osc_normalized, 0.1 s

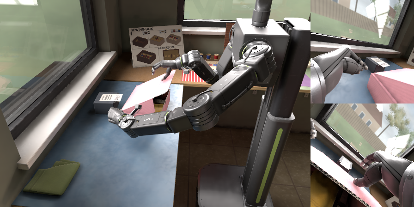R 486 -45 210, 54 1 -84, 84 2 54, 42, tips 13 12 105, 18 67 105, 4 66 105, -11 67 102, -23 69 91. L 626 200 135, 9 -87 -49, -96 6 -27, 0, tips 11 -49 100, 18 -38 104, 2 -45 105, -10 -42 102, -23 -44 91. Base. Camera 295 1093 753, 15 -84 -52, -98 -17 -1

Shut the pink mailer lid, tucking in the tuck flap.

[0.000, 0.000, 0.000, 0.000, 0.000, 0.000, -0.04, 0.000, 0.000, 0.000, 0.000, 0.000, 0.000, 0.000, 0.000, 0.000, 0.000, 0.000, 0.000, 0.000, 0.000, 0.000, 0.035, -0.040, -0.009, 0.099, -0.036, -0.042, 1.00, 0.000, 0.000, 0.000, 0.000, -0.006, 0.000, 0.000, 0.000, 0.000, 0.000, 0.000, 0.000, 0.000, 0.000, 0.000, 0.000, 0.000, 0.000]
